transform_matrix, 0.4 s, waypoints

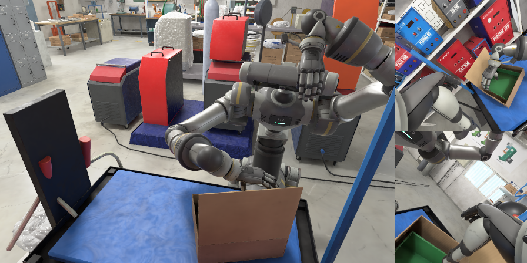R 647 -70 1011, -8 37 -93, -25 89 37, 81, tips 12 -9 104, 18 86 105, 3 89 106, -10 88 102, -22 83 88. L 508 11 1291, 0 0 -100, -100 0 0, 81, tips 13 10 103, 18 -89 104, 3 -89 105, -11 -90 102, -24 -88 86. Camera 1238 -120 1535, -85 -21 -49, -24 97 1
right matrix: -0.965 -0.250 -0.079 0.647 -0.261 0.893 0.367 -0.070 -0.021 0.375 -0.927 1.011; gripper: 0.081; thumb: 0.012 -0.009 0.104; index: 0.018 0.086 0.105; middle: 0.003 0.089 0.106; ring: -0.010 0.088 0.102; little: -0.022 0.083 0.088
left matrix: 0.001 -1.000 -0.002 0.508 -1.000 -0.001 0.000 0.011 0.000 0.002 -1.000 1.291; gripper: 0.081; thumb: 0.013 0.010 0.103; index: 0.018 -0.089 0.104; middle: 0.003 -0.089 0.105; ring: -0.011 -0.090 0.102; little: -0.024 -0.088 0.086

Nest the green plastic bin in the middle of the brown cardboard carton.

right matrix: -0.992 -0.119 -0.035 0.640 -0.124 0.936 0.328 -0.094 -0.006 0.330 -0.944 1.037; thumb: 0.012 -0.010 0.103; index: 0.018 0.088 0.104; middle: 0.004 0.089 0.105; ring: -0.010 0.090 0.102; little: -0.024 0.088 0.085
left matrix: 0.001 -1.000 -0.002 0.508 -1.000 -0.001 0.001 0.011 -0.001 0.002 -1.000 1.291
